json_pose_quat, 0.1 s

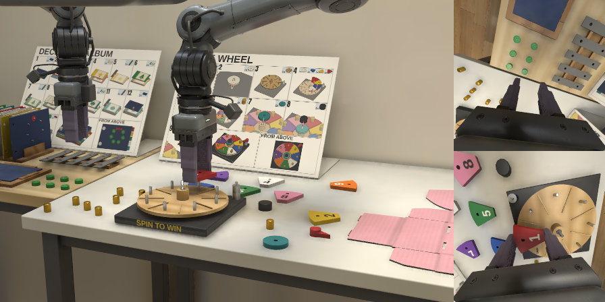R 330 -3 70, 0 -1 -100, -100 -1 0, 57. L 379 322 109, 0 0 -100, 99 17 0, 38. Base. Camera -765 -542 421, 89 39 -24, 40 -92 -1
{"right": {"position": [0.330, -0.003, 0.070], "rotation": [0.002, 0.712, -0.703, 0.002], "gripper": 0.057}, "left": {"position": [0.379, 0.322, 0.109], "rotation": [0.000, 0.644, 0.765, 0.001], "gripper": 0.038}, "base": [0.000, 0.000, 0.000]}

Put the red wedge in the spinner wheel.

{"right": {"position": [0.329, -0.003, 0.068], "rotation": [-0.002, 0.708, -0.706, 0.000], "gripper": 0.047}, "left": {"position": [0.379, 0.321, 0.109], "rotation": [0.000, 0.645, 0.764, 0.001]}}
